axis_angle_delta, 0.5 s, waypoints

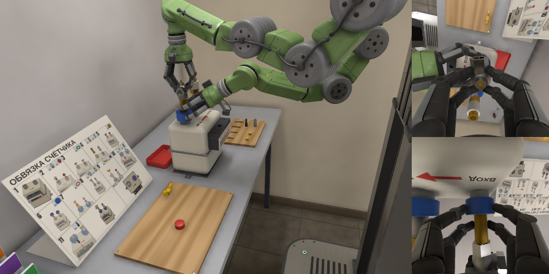R 600 -14 960, 86 13 -50, -15 99 2, 41, tips 18 -29 145, 18 28 145, -18 18 146, -18 -17 145. L 610 -15 1045, 1 0 -100, 99 16 1, 18, tips 20 16 145, 18 -18 146, -18 -10 144, -18 11 144. Base. Camera 147 891 1370, 35 -81 -46, -93 -36 -7

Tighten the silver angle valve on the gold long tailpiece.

right position: 0.1 0.0 0.0; rotation: 0.01 -0.84 0.55 0.5; gripper: 2.7; thumb: 0.0 2.9 -1.1; index: 0.1 -4.3 -2.2; middle: 0.1 -4.5 -3.1; ring: 0.1 4.0 -2.5
left position: -0.2 0.0 0.2; rotation: 0.01 0.01 -1.00 18.6; gripper: 0.3; thumb: -0.3 -2.9 -1.7; index: 0.1 4.3 -2.9; middle: 0.1 2.8 -1.8; ring: 0.1 -3.1 -1.9
base: 0.0 0.0 0.0
